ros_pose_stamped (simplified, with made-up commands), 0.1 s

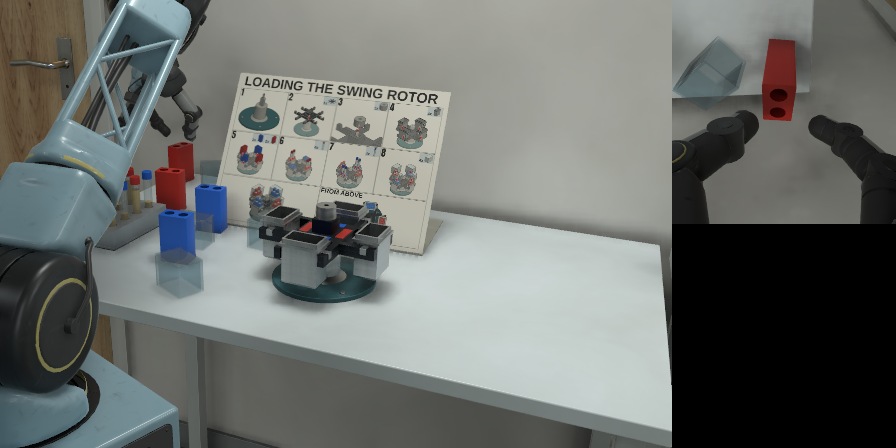R 742 643 118, 38 9 -92, -24 97 0, 44, tips 0 -35 176, 30 125 157, 0 32 178, -30 122 159. Base. Camera -213 -663 514, 70 61 -36, 67 -74 3
pose: {position: {x: 0.7424, y: 0.6433, z: 0.1183}, orientation: {x: -0.118, y: 0.973, z: 0.024, w: 0.198}}
gripper: {position: 0.0436}
thumb: {thumb_x: 0.0000, thumb_y: -0.0346, thumb_z: 0.1757}
index: {index_x: 0.0303, index_y: 0.1247, index_z: 0.1567}
middle: {middle_x: 0.0000, middle_y: 0.0323, middle_z: 0.1782}
ring: {ring_x: -0.0303, ring_y: 0.1224, ring_z: 0.1591}
base: {forward: 0.0000, left: 0.0000, turn_left: 0.000}

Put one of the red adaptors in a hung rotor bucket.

pose: {position: {x: 0.7430, y: 0.6426, z: 0.1149}, orientation: {x: -0.118, y: 0.973, z: 0.024, w: 0.198}}
gripper: {position: 0.0437}
thumb: {thumb_x: 0.0000, thumb_y: -0.0351, thumb_z: 0.1762}
index: {index_x: 0.0303, index_y: 0.1247, index_z: 0.1565}
middle: {middle_x: 0.0000, middle_y: 0.0326, middle_z: 0.1782}
ring: {ring_x: -0.0303, ring_y: 0.1256, ring_z: 0.1559}
